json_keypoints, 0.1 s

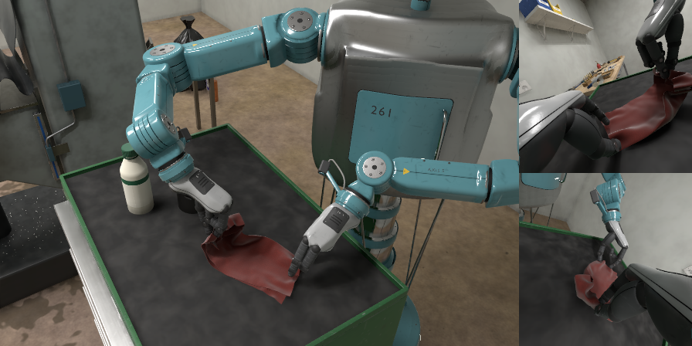R 451 -329 58, 0 0 -100, 27 96 0, 0, tips 14 37 125, 17 51 126, 6 45 63. L 466 -163 21, 14 -39 -91, -94 24 -25, 19, tips 16 -22 124, 15 -70 126, 7 -43 72. Camera 1059 -100 687, -78 -18 -61, -23 97 0
{"right": {"points": [451.5, -328.9, 178.4, 448.2, -338.3, 58.4, 453.6, -319.0, 58.4], "thumb": [14.1, 36.7, 125.1], "index": [16.6, 51.4, 125.6], "middle": [6.3, 44.7, 63.2]}, "left": {"points": [449.5, -115.8, 130.6, 447.6, -158.0, 16.6, 484.3, -167.4, 26.2], "thumb": [15.8, -22.4, 124.4], "index": [15.5, -69.6, 125.7], "middle": [6.6, -43.5, 72.3]}}

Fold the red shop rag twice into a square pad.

{"right": {"points": [451.9, -329.0, 178.2, 448.5, -338.6, 58.2, 454.1, -318.9, 58.2], "thumb": [16.0, 51.9, 120.3], "index": [18.8, 38.1, 120.7], "middle": [6.3, 44.7, 63.1]}, "left": {"points": [451.4, -116.4, 128.6, 449.9, -158.2, 14.2, 488.6, -167.8, 24.6], "thumb": [14.9, -20.2, 125.1], "index": [15.4, -69.5, 125.7], "middle": [6.6, -43.7, 73.3]}}
